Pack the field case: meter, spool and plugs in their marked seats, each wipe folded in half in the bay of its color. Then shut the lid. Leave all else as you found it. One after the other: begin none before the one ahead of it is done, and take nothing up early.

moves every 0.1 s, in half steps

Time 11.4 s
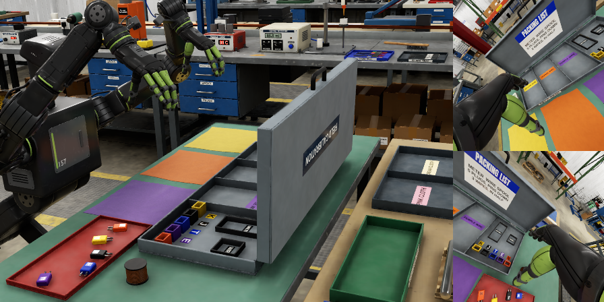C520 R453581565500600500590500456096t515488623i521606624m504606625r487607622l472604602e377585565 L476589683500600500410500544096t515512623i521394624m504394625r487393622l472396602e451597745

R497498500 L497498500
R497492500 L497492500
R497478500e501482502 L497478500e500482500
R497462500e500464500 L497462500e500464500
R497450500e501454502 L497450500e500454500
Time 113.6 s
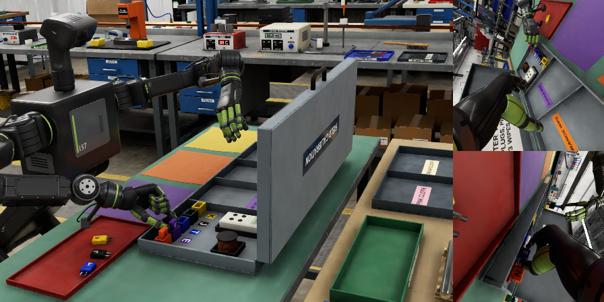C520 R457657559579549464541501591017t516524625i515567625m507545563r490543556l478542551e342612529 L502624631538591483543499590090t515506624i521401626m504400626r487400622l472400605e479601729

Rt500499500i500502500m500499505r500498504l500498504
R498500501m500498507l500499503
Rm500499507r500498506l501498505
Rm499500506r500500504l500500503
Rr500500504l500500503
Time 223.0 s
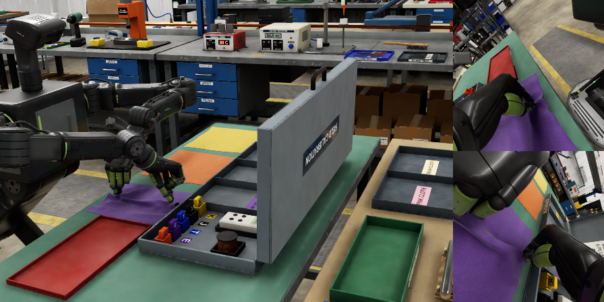C520 R453661607524597492544496590000t512539625i517550625m506544574r490540566l479539560e375598544 L413661624491600500545504589000t514460625i517449625m506456574r490459566l479461559e458613715

Lt501489497i501507498r500500499
Lt502484495i502513495m500500497r500500497l500500498
Ll501500497
Lt502488496i502511496m500500497r500500497
Lt502489496m500500497r500500497l501499497
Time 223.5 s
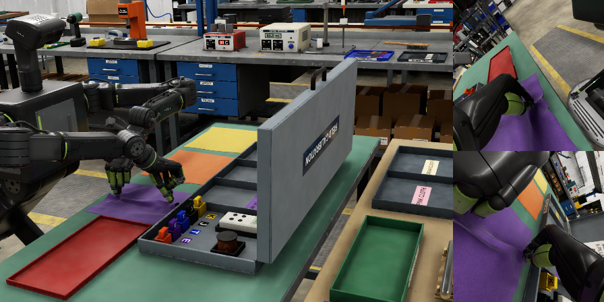C520 R453661607524597492544496590000t512539625i517550625m506544574r490540566l479539560e375598544 L413661624491600500545504589000t514458625i517449626m506456571r490460563l479461556e458613715

Lm500500497r500500497l500500498
Lm500500497r500500497l500499498
Lt502488496m500500497r500499498
Lr499499498l500499499
Lm500499498l500499499
Lr500499498
R497492500 L497492500r500499499
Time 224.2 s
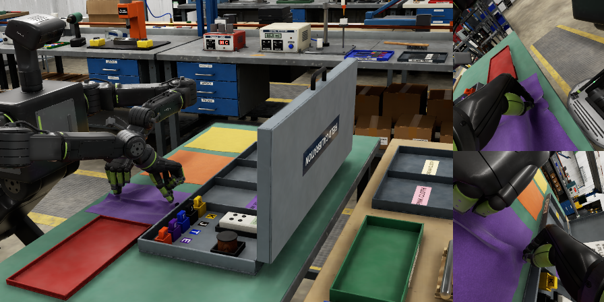C520 R453661607524597492544497590000t512539625i517550625m506544574r490540566l479539560e375598544 L413661624491600500545504589000t514458625i517449626m506455565r490458558l479459553e458613715

R497486500 L498486501
R497478500 L498478501
R496474498 L500472503
R496470498 L500470503
R496468498 L500470503
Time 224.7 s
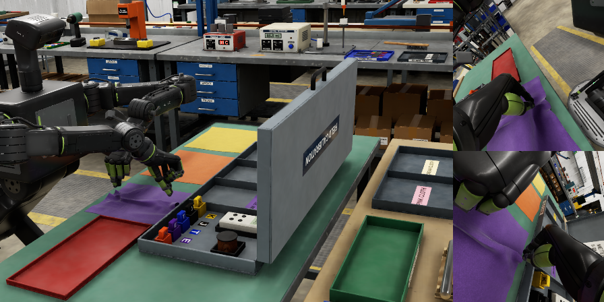C520 R453655607525597492544496590000t512539625i517550625m506544574r490540566l479539560e374595543 L413655625491600500545504589000t514458625i517449626m506455565r490458558l479459553e458610715

R497468500 L500470503e499480506
R497470500 L500470503
R499474498 L500476503
R499480498 L498482501
R497490500 L498490501
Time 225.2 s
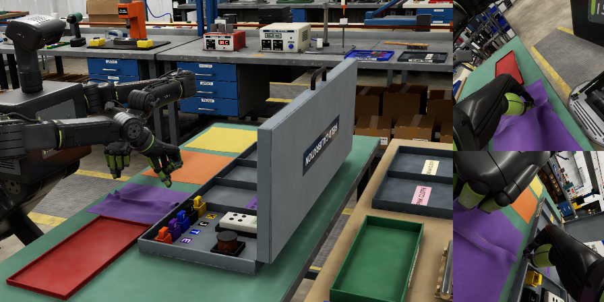C520 R453649607525597492544496590000t512540625i517550625m506544574r490540566l479539560e372593544 L413649626491600500545504589000t514458625i517449626m506455565r490458558l479459553e457606716

hold
R497498500
hold
L497498500
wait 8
Rt503504499
hold
Ri500499500
Rt503505499
Rt503511497i501492497m500500499r500500499l500500499
Rt504516495i502487495m500500497r500500497l500500497
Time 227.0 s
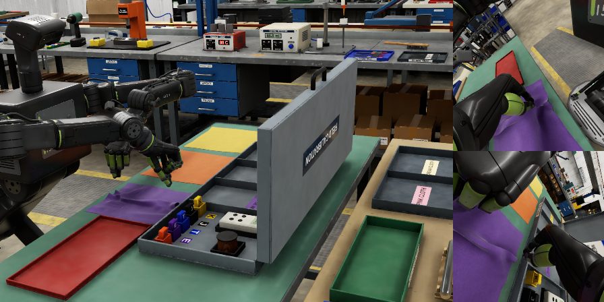C520 R452649607524597492544496590000t512541625i517551625m506544574r490540565l479539559e372593543 L413649626491600500545504589000t514458625i517449626m506455565r490458558l479459553e457606716

Rl501500497
Rt504514495m500500497r500500497
Rt504512496i502489496m500500497r500500497l501501498
Rm500500497l500500498
Rt504511496i501489496m500500497r499500497l500500498
Rt504510496i500490496m500500497r499501498l500500498
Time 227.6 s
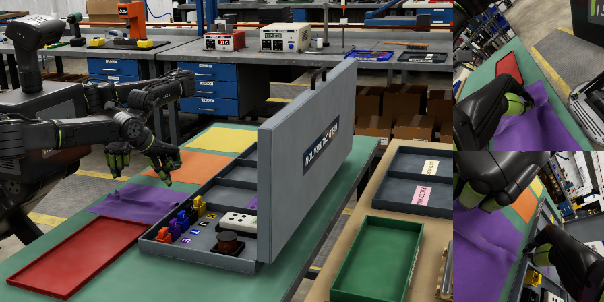C520 R452649607524597492544496590000t512543624i518551626m506544569r491540561l479540555e372593543 L413649626491600500545504589000t514458625i517449626m506455565r490458558l479459553e457606716

Rt504509497i500492497
Rt503502500i500501500m500500501r500501501l500501500
Rm500500504r500500503l500500503
Rm500500505r500499505l500499504
Rt503504499m500500505l500499504
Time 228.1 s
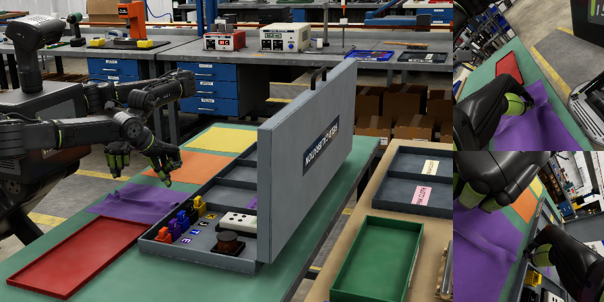C520 R452649607524597492544496590000t512539625i517549625m506544570r490541562l479540556e372593543 L413649626491600500545504589000t514458625i517449626m506455565r490458558l479459553e457606716

Rr500500503
Rm500500502r500500502l500500502
Rm500500501
Rm500500501
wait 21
Lt502489496i501509497
Lt501500500i500496501m500502508
Lt501520503i500475503m499497531r500501502
Lt500538502i503455501m499466555r500501505l501501502
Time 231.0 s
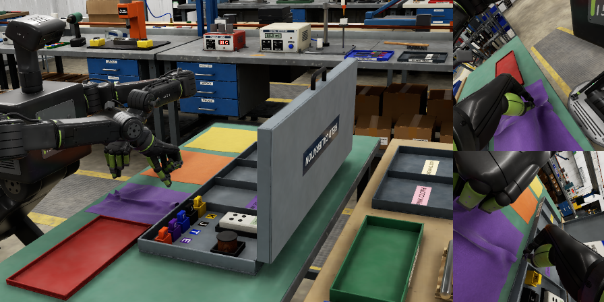C520 R452649607524597492544496590000t512539625i517550625m506544574r490540566l478539559e372593543 L413649626491600500545504589000t514462626i517444627m506458576r490458559l479459553e457606716

Lt501543500i506452498m500439549r500501504l501502503
Lt501531498i505468496m501443527l500501506
Lt501522496i505485496r500500502
Lm501489499r500500502
Lr500500502l500500501
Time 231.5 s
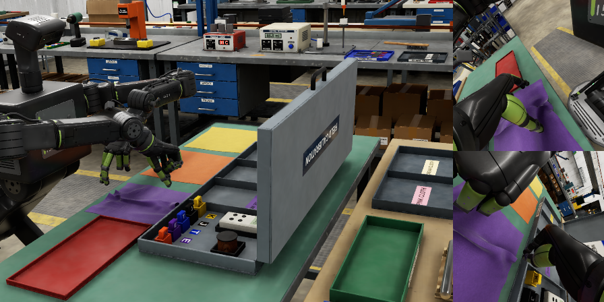C520 R452649607524597492544496590000t512539625i517550625m506544574r490540566l478539559e372593543 L413649626491600500545504589096t515510624i523398625m506396626r490459564l479460559e457606716

Lr500500502
hold
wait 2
Rt503501500i499506502m500500502
Rt502487502i498521504m499502516
Rt500471502i502540503m499514536
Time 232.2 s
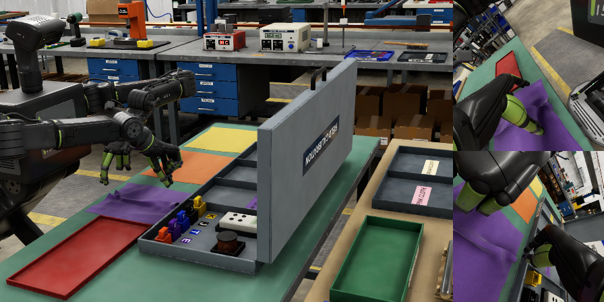C520 R452649607524597492544496590004t514534626i516562628m505543584r490540566l478539559e372593543 L413649626491600500545504589096t515512623i524399626m506394625r490459566l479461559e457606716

Rt502461500i504542500m500545546
Rt501461496i507534496m501559533
Ri505515497m501548514
Rt500486497i504510497
Ri502506498
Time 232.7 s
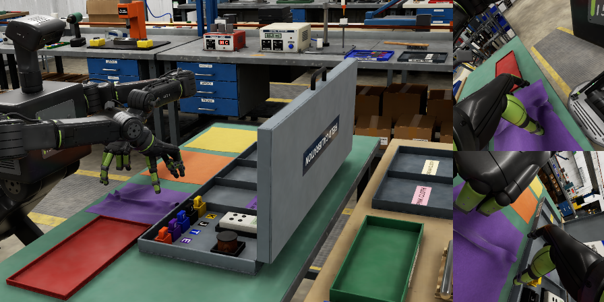C520 R452649607524597492544496590096t515490623i523600626m506604625r490540566l478539559e372593543 L413649626491600500545504589096t515512623i524399626m506394625r490459566l479461559e457606716

Rm500502500
Rt500499500
hold
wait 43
R497504500t500504501i500499500m500498500 L497504500499500498500t500496501i500499500m500503500
R496510501501500502500t500506502 L497510502499500496500t500492503
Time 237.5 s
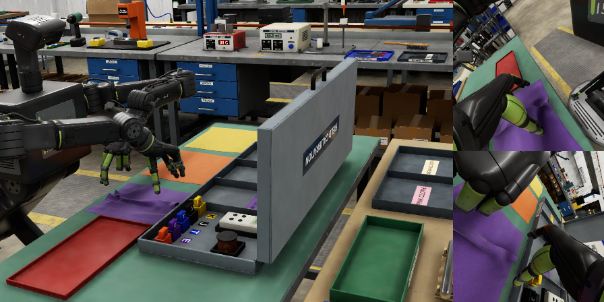C520 R452650607524597492544497590096t515489623i523600626m506605625r490540566l478539559e372593543 L413650625491600500545504589096t515510624i524398626m506395625r490459566l479461559e457606716

R494518499504500505500t500515504i500495502m500493501r500500498l501500499 L497518502499500493500t500482503i500504501m500507501r500500498l500500498
R494522499505500506500t500511501i500494499m500490500r500500501l501500500 L495522504499500493500t499488500i500509500m500510500r500501500l500501500
R494524499505500506500t500509500i500494499m500489500r500500501 L494524502498500494500i500510499m500512500l500500501
R494524502504500505500t500504498i500494498m500490499l500500501 L494526502498500494500t500499498i500508499m500511500
R494524502504500505500t500505499i500492499m500489500 L494524502498500494500t500497498i500509499m500512500r500500501
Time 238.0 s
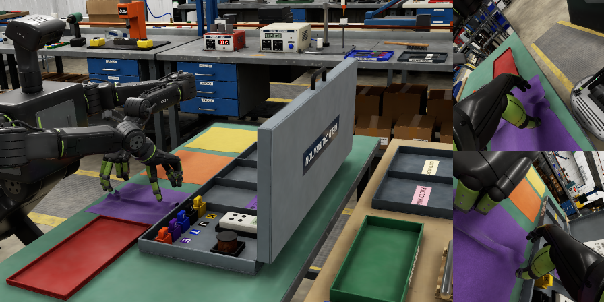C520 R451656607519598495545495589072t515504625i523590625m506591625r490540566l479539560e373597543 L413656626497600499545503589071t515496625i524410625m506410625r490460566l478461560e458608716

R496524501t500509500i500489500m500488500 L494524502499500496500t500490500i500512500m500512500
R497524500501500502500t500511500i500488500m500488500 L497524502499500496500t500489500i500512500m500512500
R497522500t500510500i500489500m500489500 L497524500t500489500i500506500m500505500
R497520500t500508500i500495500m500495500 L497522500t500497500i500505500m500505500
R498518501t500502500i500497500m500496500 L497518500t500498500i500504500m500503500e501504502
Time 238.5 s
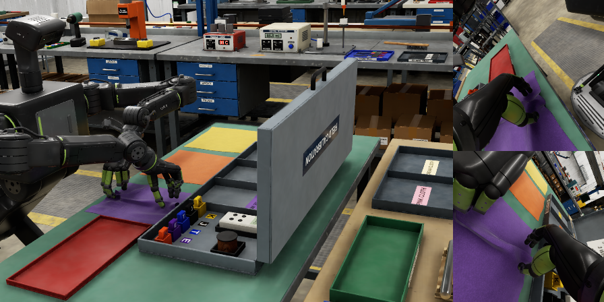C520 R451663607518598496545495589044t515517625i523576625m506576625r490540566l479539560e374601543 L412663626499600498545502589045t515484625i524424625m506424625r490460566l478461560e458611716

R498514501t500503500 L498514501i500501500m500501500
R498512501t500503499i500497499m500497499r500500499l500500499 L497510500t500491499i500503500m500504499r500499498l501500498
R497510500t500500499i501500500m500499500r500500499l501500500 L497510500t500497500i500501500m500501500r500499500l501500500
R497508500t500501500i501500500m501500500r500499500l501500500 L498508501t500495499i500504499m500504499r500500499l500500499
R497506500r500500501 L500506500t500502500i500499500m500499500r500500501l500500501
